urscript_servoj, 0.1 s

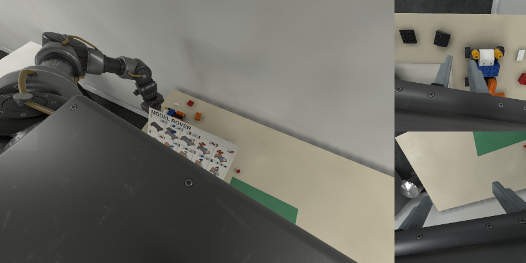R joints -4 136 2 124 -58 34 136, 357 -477 550, 0 0 -100, 0 100 0, 110. L joints 60 61 -101 86 -52 -12 15, 414 493 96, 0 0 -100, 99 -13 0, 29. Torso joints 883. Base. Head 32 62. Camera 105 35 830, 40 25 -88, 53 -85 0
servoj([-0.0726, 2.3656, 0.0286, 2.1577, -1.0095, 0.6007, 2.3788]) # right
rq_move(0) # right
servoj([1.0460, 1.0577, -1.7562, 1.4947, -0.9064, -0.2031, 0.2611]) # left
rq_move(187) # left
set_torso([0.883])
set_base([0.000, 0.000, 0.0000])
set_head([0.5573, 1.0804])

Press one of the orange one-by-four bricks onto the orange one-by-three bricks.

servoj([-0.0710, 2.3656, 0.0286, 2.1600, -1.0099, 0.5998, 2.3803]) # right
servoj([0.9886, 1.1933, -1.7860, 1.5909, -0.8106, -0.2189, 0.0727]) # left
set_base([0.000, 0.000, -0.0004])
set_head([0.5563, 1.0804])
